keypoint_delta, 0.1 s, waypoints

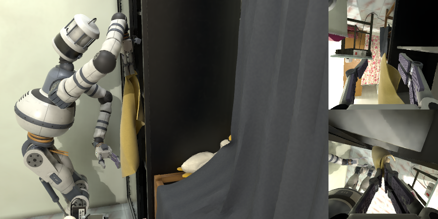R -169 322 1592, 13 99 3, 48 -4 -87, 4. L -299 859 1709, 45 22 -86, 87 12 49, 73. Camera 1406, 0 31 95, 100 1 0

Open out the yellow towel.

R500500501503500495498500502 L519516480492457486509468503
